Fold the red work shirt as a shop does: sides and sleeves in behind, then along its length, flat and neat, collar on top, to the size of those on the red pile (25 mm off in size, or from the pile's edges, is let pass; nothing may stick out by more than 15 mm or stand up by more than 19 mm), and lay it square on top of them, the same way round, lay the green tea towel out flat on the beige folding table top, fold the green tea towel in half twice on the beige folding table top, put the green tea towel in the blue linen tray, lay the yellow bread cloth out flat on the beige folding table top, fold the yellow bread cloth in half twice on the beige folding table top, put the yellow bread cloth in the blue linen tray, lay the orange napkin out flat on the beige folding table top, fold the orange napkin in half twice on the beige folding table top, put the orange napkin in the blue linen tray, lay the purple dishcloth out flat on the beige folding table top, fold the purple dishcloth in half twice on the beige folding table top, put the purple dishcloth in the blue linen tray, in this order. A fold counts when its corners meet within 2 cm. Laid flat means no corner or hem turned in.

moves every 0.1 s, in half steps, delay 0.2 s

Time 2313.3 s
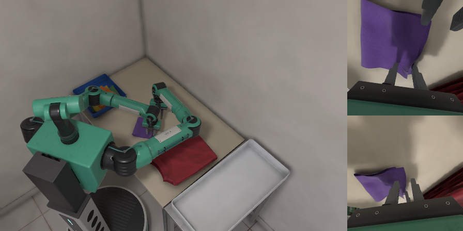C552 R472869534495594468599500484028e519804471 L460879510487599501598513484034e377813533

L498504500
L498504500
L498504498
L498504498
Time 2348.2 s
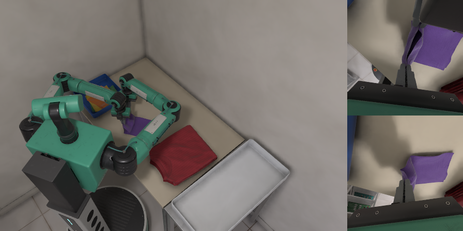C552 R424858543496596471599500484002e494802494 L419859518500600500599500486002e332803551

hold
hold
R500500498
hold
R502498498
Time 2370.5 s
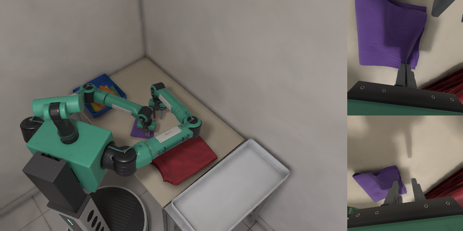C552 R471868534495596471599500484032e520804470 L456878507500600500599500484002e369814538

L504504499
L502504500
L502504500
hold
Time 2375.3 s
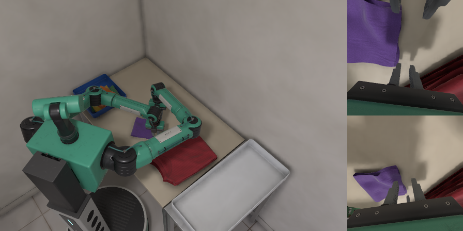C552 R471868534495596471599500484032e520804470 L469875506500600499599500484025e380812532

L500482498
L500486498500500500503
L498490498
L498492498
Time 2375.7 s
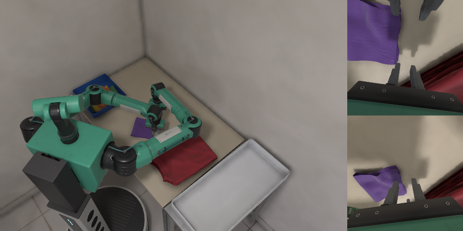C552 R471868534495596471599500484032e520804470 L470872506500600500599500484028e381810532

hold
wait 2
R494500499 L494498499
R490500499502500500503 L490498499500500500505
R482500502 L482496500
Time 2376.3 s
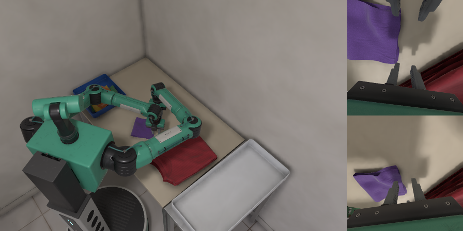C552 R471868534495596471599500484032e520804470 L470871506500600500599500484028e381809532

R474498504 L476496501
R468498504 L470496504
R463498507500500500505 L466494505
R463500507 L464494505
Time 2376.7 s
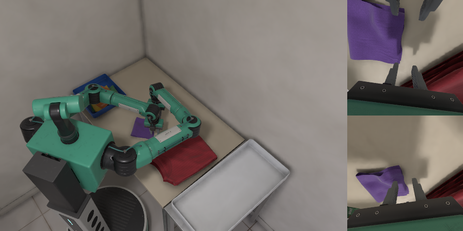C552 R467868535495596472599500484035e518804472 L466871506500600500599500484033e377809535

R463500507500500500503 L464494505500500500504e470510516
R462500505e479500525 L464496505
R462500505 L466496503
R464502505 L464494505
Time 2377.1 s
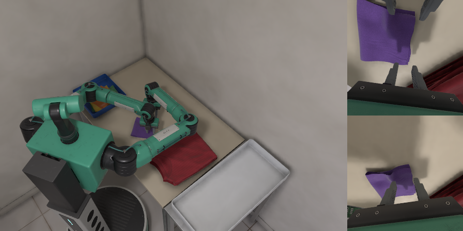C552 R461869536495596471599500484043e515805475 L460870508500600500599500484034e372810537

R466506503500500500505 L464496505
R464508503 L466496505
R466512505 L466496505500500500503
R470516504 L466496505
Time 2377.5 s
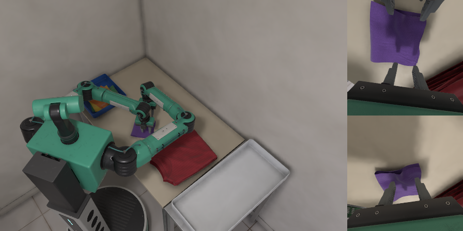C552 R454870537495596471599500484048e512805479 L453869509500600500599500484037e366810541

R474520502 L468496504
R480524501 L472496504
R482526500500500500505 L474496504
R488526500 L478498503
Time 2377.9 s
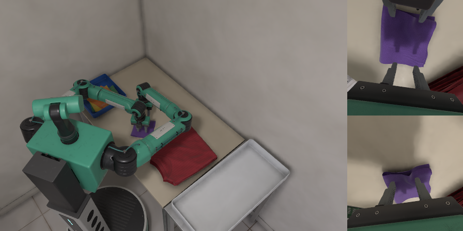C552 R448873538495596471599500484048e508808482 L447869510501600500599500484040e360810543

R494522499500500500497 L482498502
R498516498 L488498502
R498510498 L494498499
R498504498
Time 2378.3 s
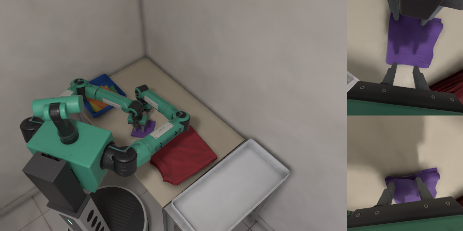C552 R445879539495596471599500484049e506811483 L443869511500600500599500484040e356810545

R498500498
hold
hold
L498498498
hold
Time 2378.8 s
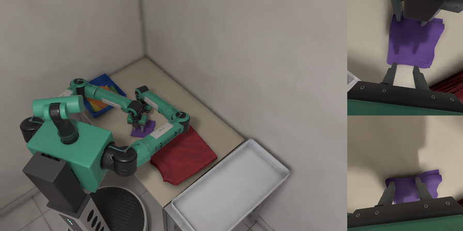C552 R445880539495596471599500484050e506811483 L442869511500600500599500484040e356809545

hold
R498500498
R497504496
R497506496
R497506496
R497506496
R497506496
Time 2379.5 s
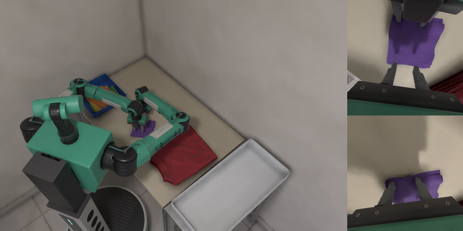C552 R445881538495596471599500484050e506812483 L442869511500600500599500484040e356809545

R499508496
hold
hold
R497506496
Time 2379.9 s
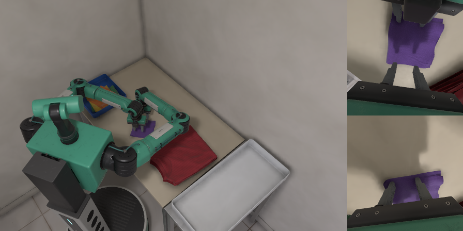C552 R445882538495596472599500484050e506812483 L442868511500600500599500484040e356809545

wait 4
R499504496
R499502496
R498500498
hold
R498498498
hold
hold
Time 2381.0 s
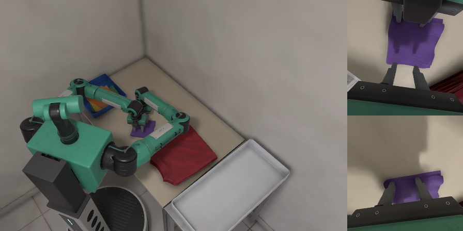C552 R445882538495596471599500484050e506812483 L442869511500600500599500484040e356810545

hold
R498496498
R498492498
R498484498
R496476499
R496470499
R496468499
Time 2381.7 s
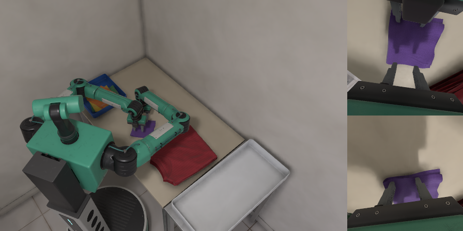C552 R445880538495596471599500484050e506812483 L442869511500600500599500484040e356809545

R494466499
R494466499
R496468499
R496472499
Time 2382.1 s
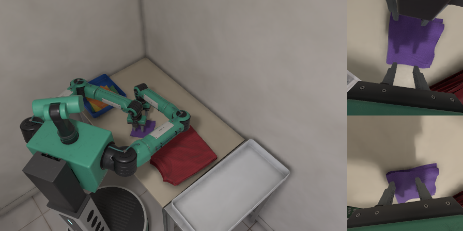C552 R444873538495596471599500484050e506809483 L442869511500600500599500484040e356809545

R496480499
R498488498
R498494498
hold
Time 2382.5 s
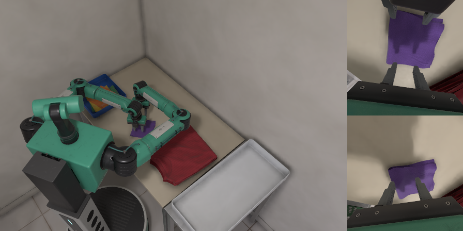C552 R444869538495596471599500484050e507806484 L442869511500600500599500484040e356809545

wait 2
R500498498 L502500498
R502498498 L505500495500500500503
R508498497 L513502492
R512498496 L519504489500500500496
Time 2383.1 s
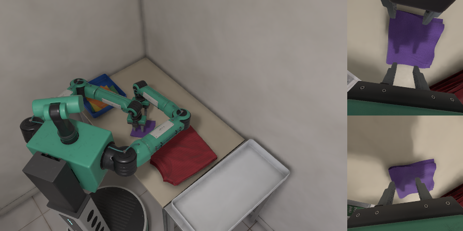C552 R444868538495596471599500484050e507806484 L442869511500600500599500484040e356809545

R514498498 L524508487
R514496498 L528510484500500500497
R516496498 L530512486
R516496496 L529512488
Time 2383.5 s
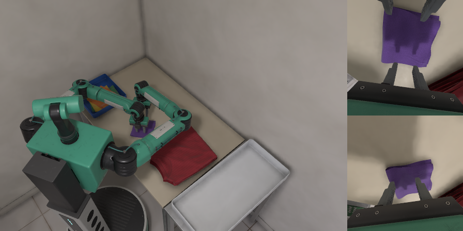C552 R446868538495596471599500484050e508806483 L446870509500600500599500484037e360810543

R516496498 L527516488
R516496498 L523520489500500498496
R516496498 L519524491
R514498498 L515526492
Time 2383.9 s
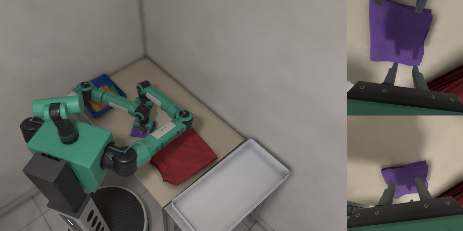C552 R450868538495596471599500484050e510805481 L453873506500600500599500484036e366812540

R510498499 L511524494
R508498499 L505522495
R504496499 L502516498
R502496500 L498510498
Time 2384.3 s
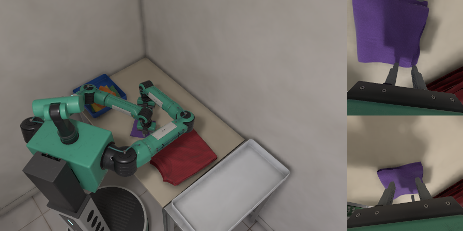C552 R453868537495596471599500484050e512805479 L457879505500600500599500484032e370815537

L498504498
hold
hold
hold
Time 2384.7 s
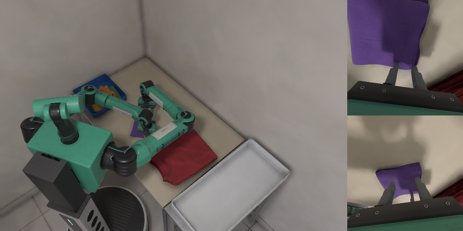C552 R454867538495596471599500484050e512805479 L457882505500600500599500484032e370816537

hold
L496498499
L494498499
L494498499
L494498501
L492498501
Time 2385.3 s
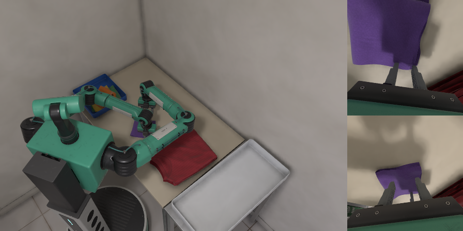C552 R454867538495596471599500484050e512805479 L456881505500600500599499484032e370816537

L492498499
L492498499
L492496501
hold
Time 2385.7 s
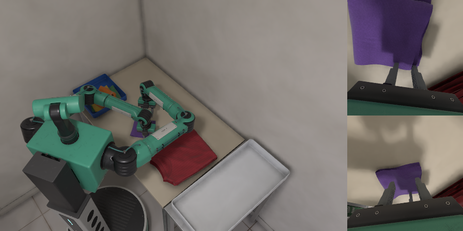C552 R454867538495596471599500484050e512805479 L456881505500600500599499484032e369816537

L494494501
L494494499
L494492501
L494494501
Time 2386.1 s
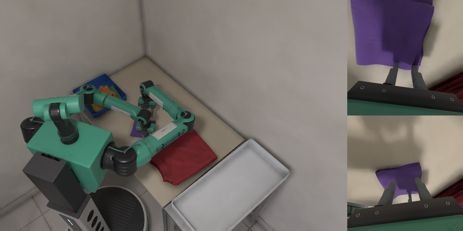C552 R454867538495596471599500484050e512805479 L454881505500600500599499484032e368816538

L494494501
L494494501
L496494501
L496494501
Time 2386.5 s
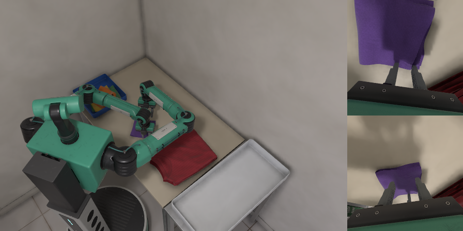C552 R454867538495596471599500484050e512805479 L454880506500600500599499484032e367815539

L494494501
L494494501500500500503
L494496501
L494498503500500500497
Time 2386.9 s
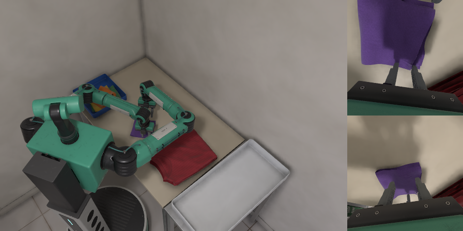C552 R454867538495596471599500484050e512805479 L453879506500600500599500484032e367815539

L494500503
L494500503500500500495
L494500503
L494500503
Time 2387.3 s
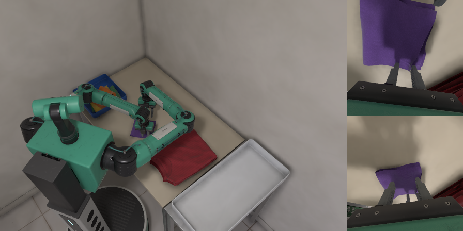C552 R454867538495596471599500484050e512805479 L452879507500600500599500484027e366815539

L496500501
hold
hold
L498498498500500500503
hold
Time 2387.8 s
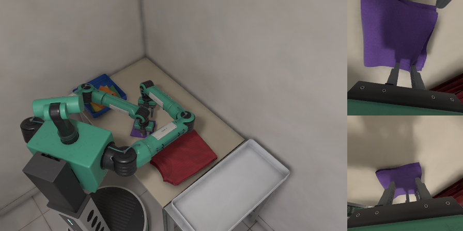C552 R454867538495596471599500484050e512805479 L452879507500600499599500484027e365815540

L498500500502500500496
hold
L498498498
hold
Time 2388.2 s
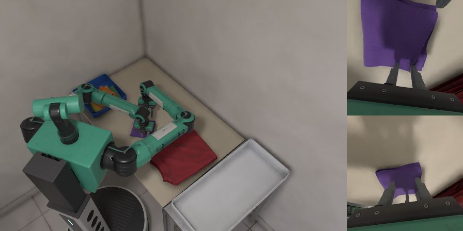C552 R454867538495596471599500484050e512805479 L452880507500600500599500484026e365815540

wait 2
L498498500500500498503
hold
L500498498500500500492
hold
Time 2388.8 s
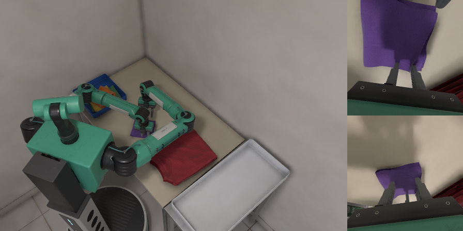C552 R454867538495596471599500484050e512805479 L452880507501600500599499484029e365815540

L502498498500500500491
L502500498
L504500497500500500495
L504498497
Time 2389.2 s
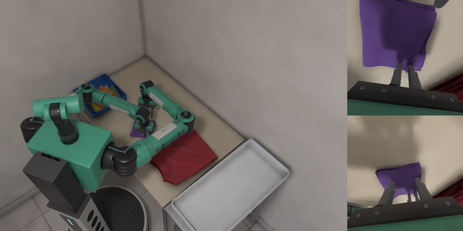C552 R454867538495596471599500484050e512805479 L453880507500600500599500484016e366815539

L504498499500500500496
L504498499
L502498498500500500495
L502496498
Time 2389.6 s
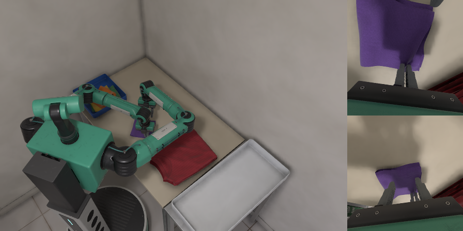C552 R454867538495596471599500484050e512805479 L454880507500600500599500484004e367815539

L502498498
L500498498
hold
hold
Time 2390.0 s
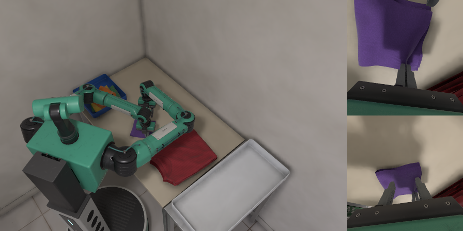C552 R454867538495596471599500484050e512805479 L455880507500600500599500484002e368815538

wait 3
L500496500
hold
L500494500
L500492500
L502490500
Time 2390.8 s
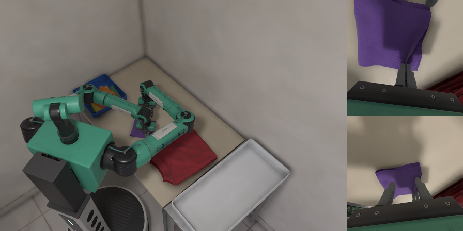C552 R454867538495596471599500484050e512805479 L455879507500600500599500484002e368815538

L504488499
L504488501
L504490501
L504492499
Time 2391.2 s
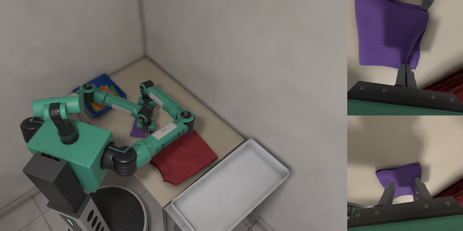C552 R454867538495596471599500484050e512805479 L456877507500600500599500484002e369813538

L506492499
L508494499
L510496499
L510496499
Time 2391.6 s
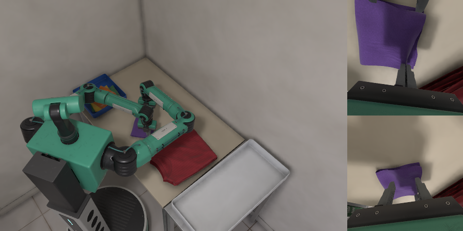C552 R454867538495596471599500484050e512805479 L458876508500600500599500484002e370813538

L508496499
L508498499
L508500499
L508502499
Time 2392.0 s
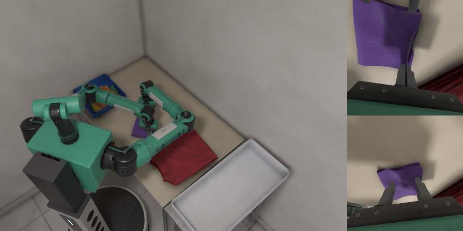C552 R454867538495596471599500484050e512805479 L460876508500600500599500484002e372812537

L506504497
L506504497
L506504497
L506506497
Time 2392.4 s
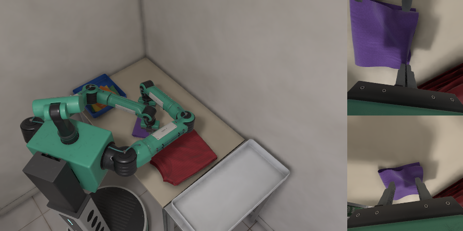C552 R454867538495596471599500484050e512805479 L462877507500600500599500484002e374813536

L504508497
L502508498
L500506498
hold
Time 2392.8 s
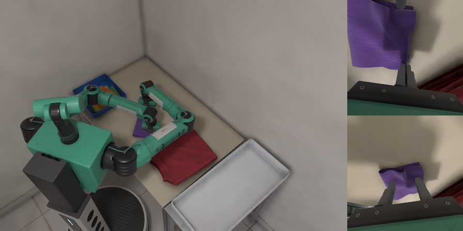C552 R454867538495596471599500484050e512805479 L463879507500600500599500484002e375814535

L498500500
hold
L498500498
hold
L498498498
hold
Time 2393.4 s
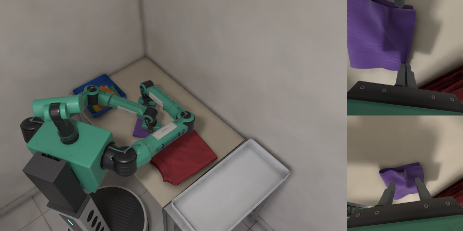C552 R454867538495596471599500484050e512805479 L464880507500600500599500484002e375814534

R498500498500500500497
R500500498500500500507
R501502496500500500491
R505506495
R509512495500500500478
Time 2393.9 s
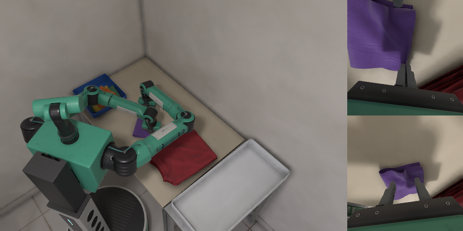C552 R454868538495596471599500484047e512805479 L464879507500600500599500484002e375814534

R511516494
R511520492500500498495
R509522495
R507522495502500500497
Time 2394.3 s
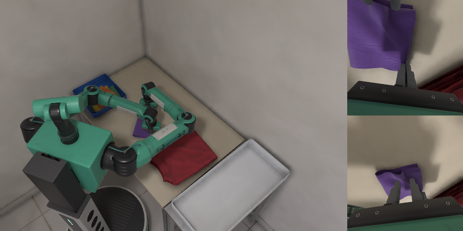C552 R457871537495596471599500484018e513806477 L464879507500600500599500484002e375814534

R506522497
R505524495500500500497
R504522497
R502518498
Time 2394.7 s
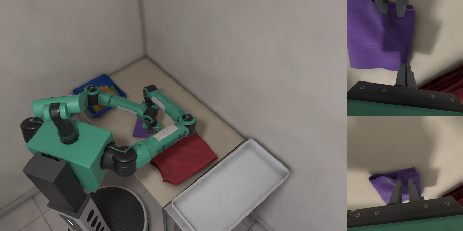C552 R459876536495596471599500484012e514809476 L464879507500600500599500484002e375814534

R500510498
R500506498
R500502498
hold
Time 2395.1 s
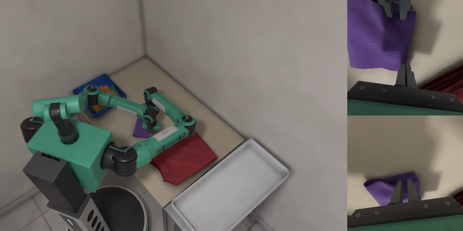C552 R459880536495596471599500484012e514810476 L464879507500600500599500484002e375814534

hold
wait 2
R498500498
R497504496
R497504496
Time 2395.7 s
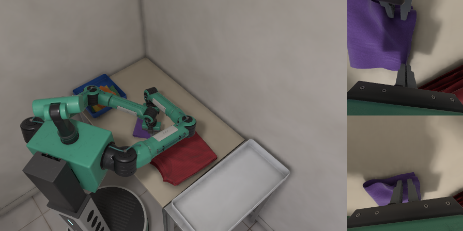C552 R460880535495596471599500484012e514810476 L464879507500600500599500484002e375814534

R497504496
R497504496
R497504496
R498504498
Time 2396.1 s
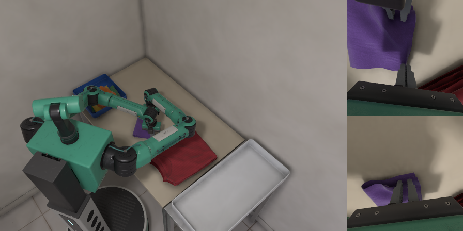C552 R460881535495596471599500484012e514811475 L464879507500600500599500484002e375814534

hold
hold
R498502498500500502506
R495502497501500508500
R492502497502500514506
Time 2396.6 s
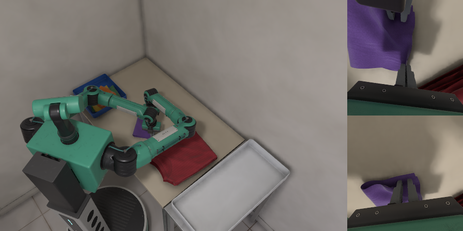C552 R460882535495596471599500484018e514811475 L464879507500600500599500484002e375814534

R490502499
R490504499501500504506
R488504500500500500500
R490504499500500498500
